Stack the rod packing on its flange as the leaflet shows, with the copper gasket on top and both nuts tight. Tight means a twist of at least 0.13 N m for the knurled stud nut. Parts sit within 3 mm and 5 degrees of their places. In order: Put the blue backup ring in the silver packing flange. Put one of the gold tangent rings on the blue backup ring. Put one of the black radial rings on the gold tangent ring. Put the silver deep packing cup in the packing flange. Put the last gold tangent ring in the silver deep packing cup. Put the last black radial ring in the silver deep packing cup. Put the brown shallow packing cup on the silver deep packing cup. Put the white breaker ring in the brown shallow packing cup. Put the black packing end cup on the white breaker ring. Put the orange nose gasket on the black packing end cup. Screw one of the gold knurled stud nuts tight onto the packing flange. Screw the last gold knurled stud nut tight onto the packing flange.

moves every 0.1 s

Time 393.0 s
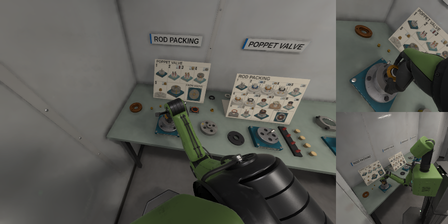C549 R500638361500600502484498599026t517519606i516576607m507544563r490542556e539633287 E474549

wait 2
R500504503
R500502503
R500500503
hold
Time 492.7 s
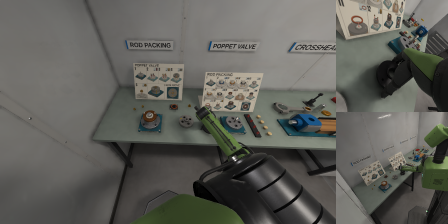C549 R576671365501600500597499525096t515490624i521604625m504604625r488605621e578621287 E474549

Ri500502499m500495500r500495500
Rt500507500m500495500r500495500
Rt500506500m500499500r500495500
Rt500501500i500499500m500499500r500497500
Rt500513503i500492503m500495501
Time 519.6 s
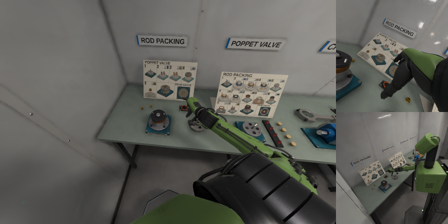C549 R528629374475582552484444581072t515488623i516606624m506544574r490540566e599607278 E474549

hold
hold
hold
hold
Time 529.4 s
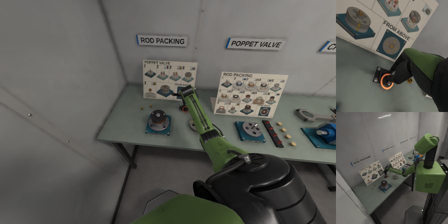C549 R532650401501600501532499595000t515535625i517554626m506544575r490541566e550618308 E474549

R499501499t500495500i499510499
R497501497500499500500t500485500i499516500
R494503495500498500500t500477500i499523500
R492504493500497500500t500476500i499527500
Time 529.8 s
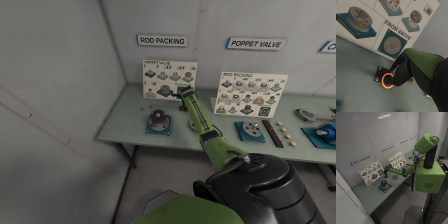C549 R531650400501600501531499595018t515523625i516568626m506544575r490541566e550618308 E474549

R492506492500497500500
R493507491499497500500
R495509493499497500500
R497510497
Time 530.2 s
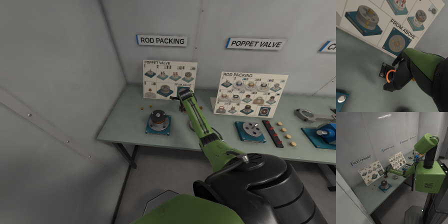C549 R528653397501600500528499596043t515507625i515587626m506544575r490541566e550621305 E474549

R499510500500499500500
R500507500
R500504500
hold
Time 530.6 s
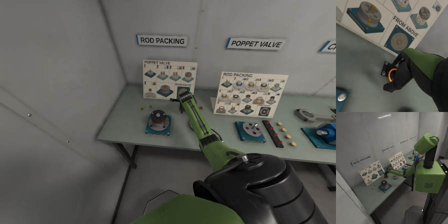C549 R528656397501600500526499597044t515506625i515587626m506544575r490541566e549621304 E474549

hold
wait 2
R499502502
R499504502
R499505502500499500500
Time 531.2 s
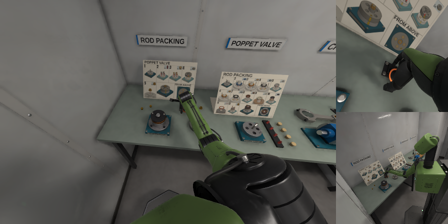C549 R528657398501600500526500597044t515506625i515587626m506544575r490541566e549621304 E474549

R500504500
R500504498
R501503497
R501501496
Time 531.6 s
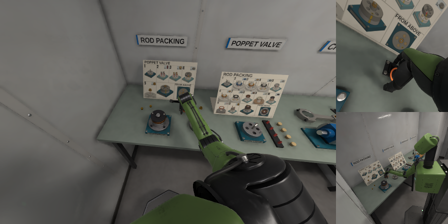C549 R528659397501600500525499597044t515506625i515587626m506544575r490541566e549622304 E474549

R501500496500501500500
R501500495
R502500495500501500500
R502500494
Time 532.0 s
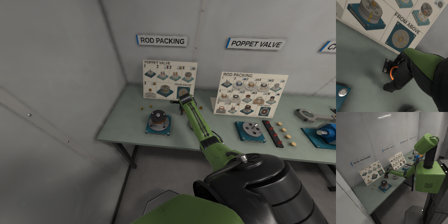C549 R528659395501600500526499596044t515506625i515587626m506544575r490541566e550622302 E474549

R502500495
R501500495500501500500
R501500496
hold
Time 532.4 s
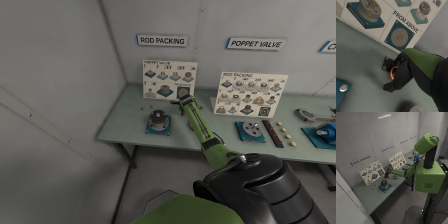C549 R529659393501600501527499596044t515506625i515587626m506544575r490541566e552623301 E474549

hold
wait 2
R499497500
R499491501
R499480502500502500500
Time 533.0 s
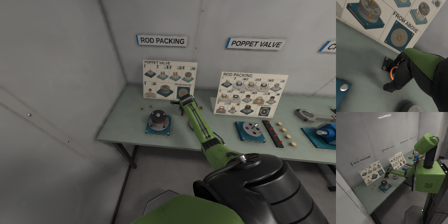C549 R529658393501600500527499596044t515506625i515587626m506544575r490541566e552623301 E474549

R500469502500503500500
R499455502500504500500
R499447502500504500500
R499446501500504500500
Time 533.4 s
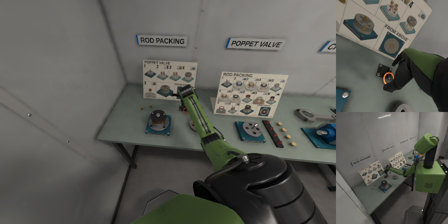C549 R529644394501600501532499595044t515506625i515587626m506544575r490541566e551619306 E474549

R500454499500503499500
R501467498
R501480498
R501491499
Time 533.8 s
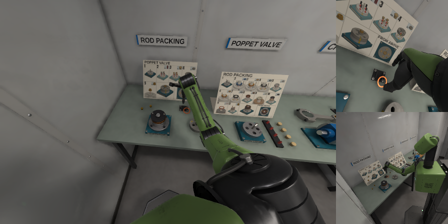C549 R529627394502600501535498594044t515506625i515587626m506544575r490541566e550615311 E474549

hold
hold
hold
B499500503
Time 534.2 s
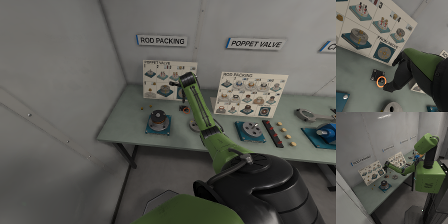C549 R529626393502600501535499594044t515506625i515587626m506544575r490541566e550614312 E474549

B495500513
B489500528
R499499499 B484499544
R498498498 B479499556
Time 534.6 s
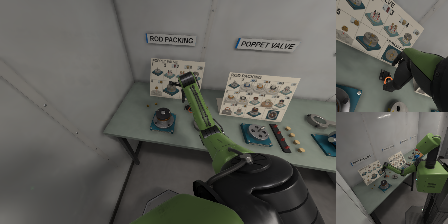C549 R529626393502600501535499594044t515506625i515587626m506544575r490541566e550614311 E474549

B475499566
B472498572
R500500499500500500500 B471498578
B471498578
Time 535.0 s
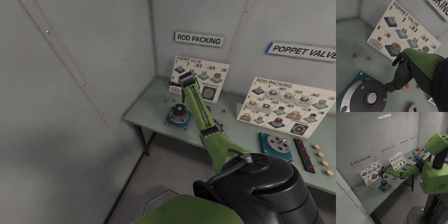C549 R529626393502600501535499594044t515506625i515587626m506544575r490541566e552614312 E474549

B471498575
B473498570
B477499561
B481499549
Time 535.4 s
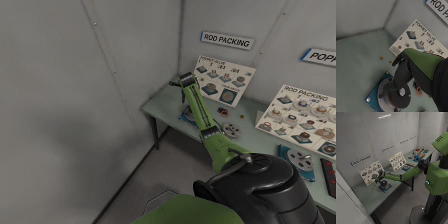C549 R529626394502600501535499594044t515506625i515587626m506544575r490541566e551615312 E474549

R500500501 B486499536
R501500501 B492500522
R501500501
R501501501
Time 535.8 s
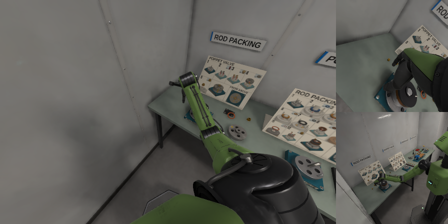C549 R529626394502600501535499594044t515506625i515587626m506544575r490541566e550614312 E474549

hold
hold
hold
R506493501499503500500
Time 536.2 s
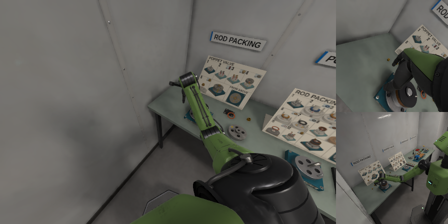C549 R529626393502600501535499594044t515506625i515587626m506544575r490541566e550614312 E474549

R515487503499507500500
R532486507497515500500
R547490509496522501500
R557494510496527501500
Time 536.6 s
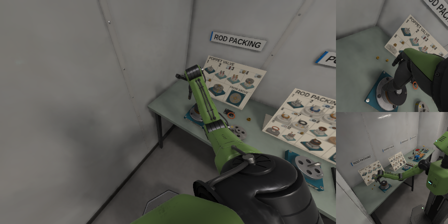C549 R544621396501600496557503582044t515506625i515587626m506544575r490541566e555609316 E474549

R561499507497528500500
R562503503497528500500
R561504500498527499500
R561507497499527499500
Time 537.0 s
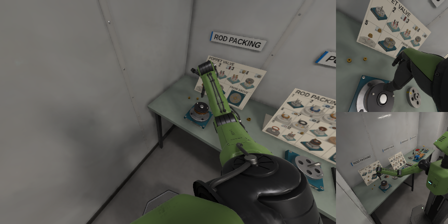C549 R569622398498600492584506554044t515506625i515587626m506544575r490541566e564601319 E474549

R562509495500528499500
R561512492501528498500
R560513489501528498500
R558517485501527497500
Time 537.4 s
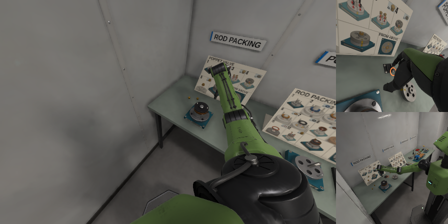C549 R594627395497600494598504517044t515506625i515587626m506544575r490541566e572595319 E474549

R557520484502527497500
R552529481502525497500
R545535480502523497500
R533542481502518497500
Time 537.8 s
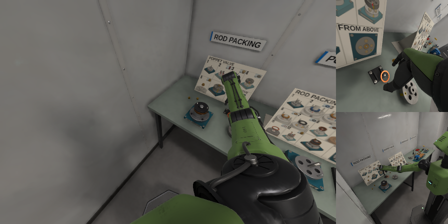C549 R615640387499600497598501483044t515506625i515587626m506544575r490541566e577592318 E474549

R522541484502512497500
R510534489501506498500
R503521494501503499500
R500510498
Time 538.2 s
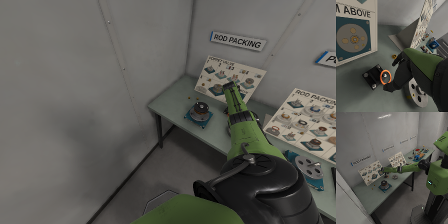C549 R619652383501600499597499474044t515506625i515587626m506544575r490541566e577595317 E474549

hold
hold
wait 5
R500503500499498500500
R501507501499495500500
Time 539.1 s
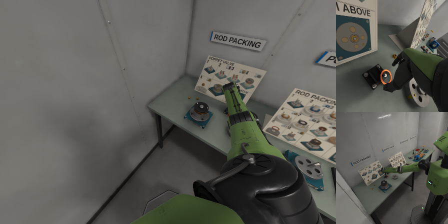C549 R619653384501600499597499475044t515506625i515587626m506544575r490541566e576595317 E474549

R501511501500494500500
R500513501500495500500
R499514500500496500500
R500512500501497500500
